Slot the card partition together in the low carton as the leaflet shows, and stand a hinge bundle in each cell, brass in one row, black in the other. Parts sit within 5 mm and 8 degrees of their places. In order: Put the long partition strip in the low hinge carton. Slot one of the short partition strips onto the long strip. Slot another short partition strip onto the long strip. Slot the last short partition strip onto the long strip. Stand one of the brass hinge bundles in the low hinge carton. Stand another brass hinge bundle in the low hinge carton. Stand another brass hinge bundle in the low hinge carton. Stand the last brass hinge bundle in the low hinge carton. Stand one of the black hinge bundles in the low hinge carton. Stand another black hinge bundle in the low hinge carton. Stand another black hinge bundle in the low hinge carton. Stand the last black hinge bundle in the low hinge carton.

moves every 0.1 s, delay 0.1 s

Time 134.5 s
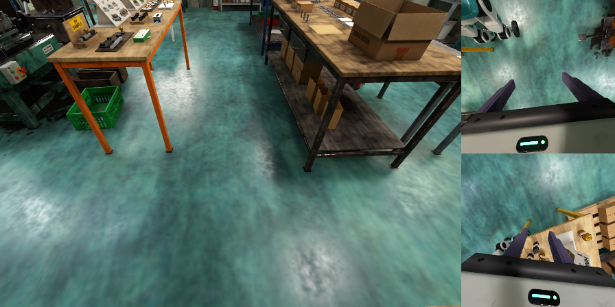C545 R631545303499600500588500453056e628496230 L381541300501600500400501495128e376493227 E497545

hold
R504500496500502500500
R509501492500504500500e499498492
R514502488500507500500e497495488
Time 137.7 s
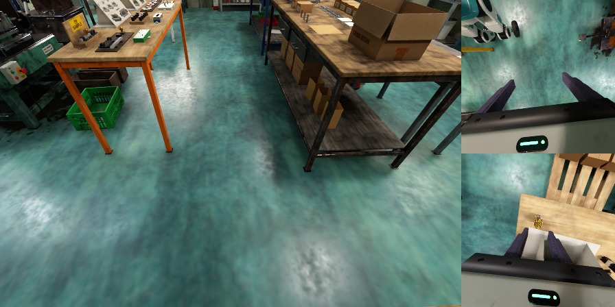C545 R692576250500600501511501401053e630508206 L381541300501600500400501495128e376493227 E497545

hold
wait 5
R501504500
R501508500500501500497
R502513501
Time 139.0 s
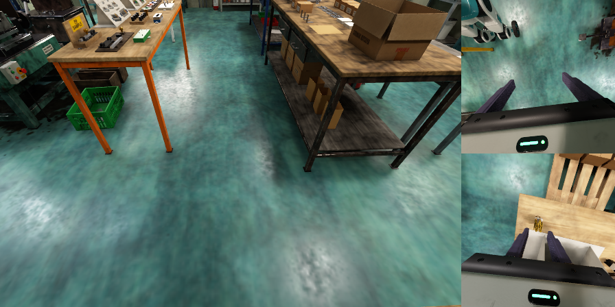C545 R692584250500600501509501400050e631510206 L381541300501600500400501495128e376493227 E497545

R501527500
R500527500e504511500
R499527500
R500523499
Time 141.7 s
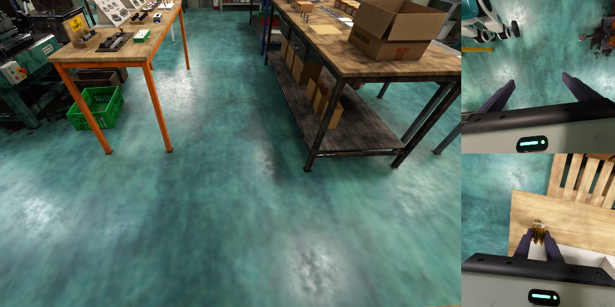C545 R692606250500600501508501400032e633517207 L381541300501600500400501495128e376493227 E497545

R500488500
R500478500
R499472500
R499464501
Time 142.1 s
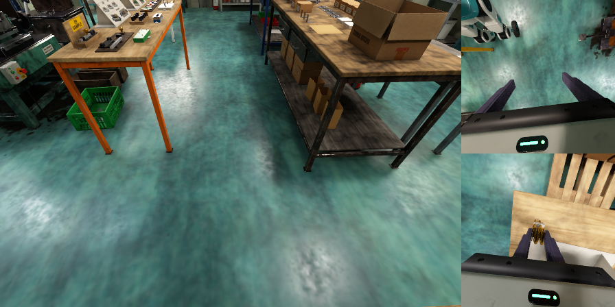C545 R692600250499600501508501400032e633516207 L381541300500600500400500495128e376493227 E497545

R500459501
R502457500e497492499
R502458499
R501458499
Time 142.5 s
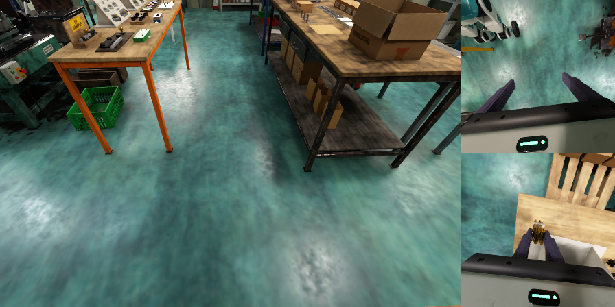C545 R692583250500600500508501400032e631511206 L381541300500600500400500495128e376493227 E497545

R500458500
R499458501
R499458502
R500458501
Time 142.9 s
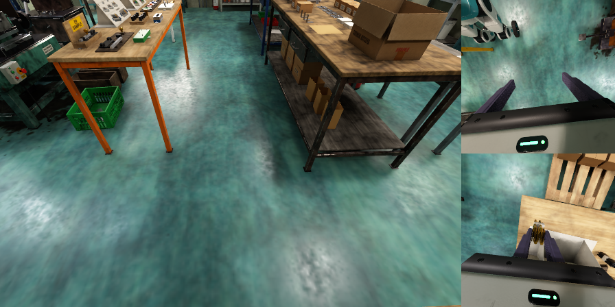C545 R692565250499600501508501400032e630506208 L381541300500600500400500495128e376493227 E497545

R500457499
R499457499
R499457499
R499458500
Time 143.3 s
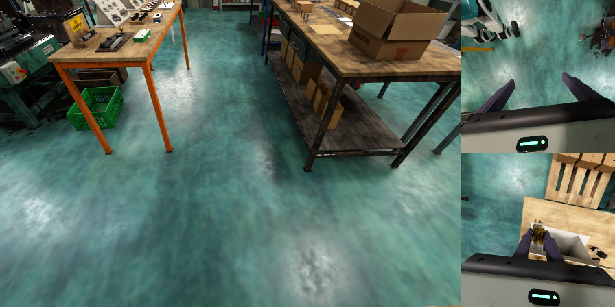C545 R692547250499600501508501400032e629500214 L381541300500600500400500495128e376493227 E497545

R497460502
R489466508
R480472515
R472482520
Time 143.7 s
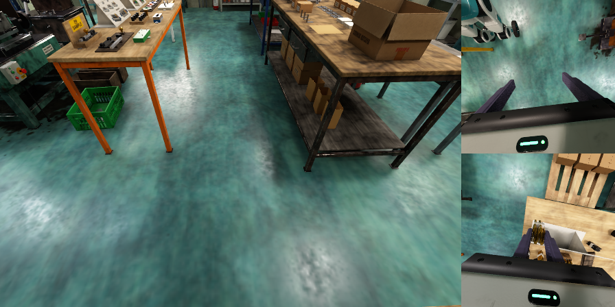C545 R689532252500600501508501400032e626494223 L381541300500600500400500495128e376493227 E497545

R467492522e486485482
R464498522e486486481
R464499521
R465500521
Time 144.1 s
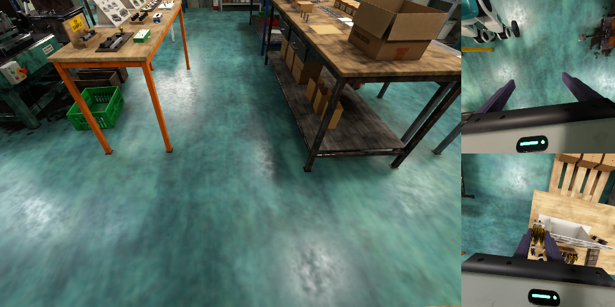C545 R675529262500600500508500400032e621488217 L381541300500600500400500495128e376493227 E497545

R466501521500501501500
R467503522e496498494
R467506523500501500500
R468510522501501500500
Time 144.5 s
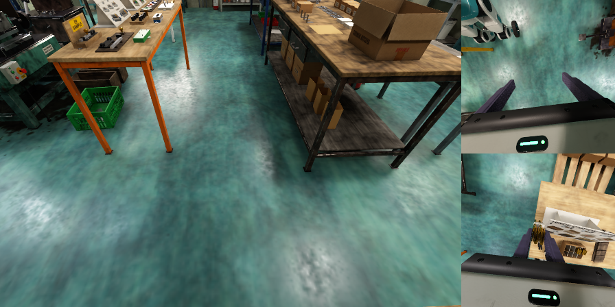C545 R660531271500600500507500400032e618485213 L381541300500600500400500495128e376493227 E497545

R469513520
R470515520500501501500
R472518521500501501500
R473520521e505505504
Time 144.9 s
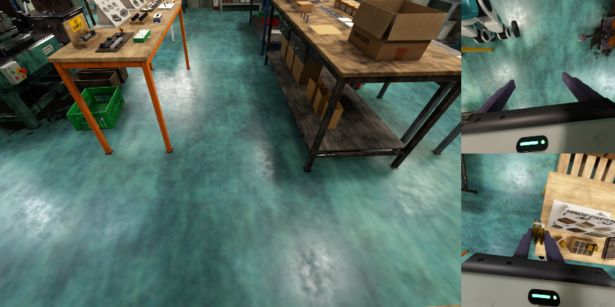C545 R647538281500600500506500400032e616484213 L381541300500600500400500495128e376493227 E497545

R474521519
R475521519500501501500e507506508
R474521520e511510511
R474522521500501500500e510509513
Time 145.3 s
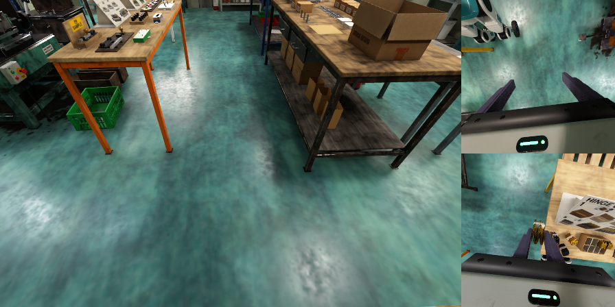C545 R636548289500600500505500400032e619485215 L381541300501600500400501495128e376493227 E497545

R474522521
R473521520
R472521519501501501500
R473521520
